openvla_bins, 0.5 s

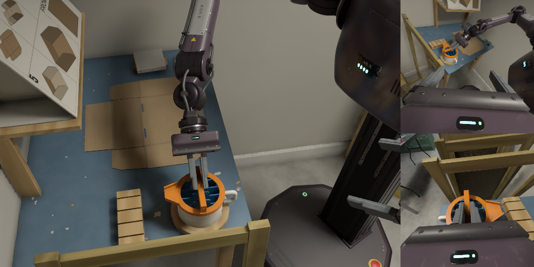R 0 118 927, 12 98 -13, -99 10 -10, 13. L 285 65 660, -59 -11 80, 57 -76 31, 110. Camera 903, 1 -66 -76

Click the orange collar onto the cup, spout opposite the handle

128 128 128 128 128 128 110 128 128 128 128 128 128 255
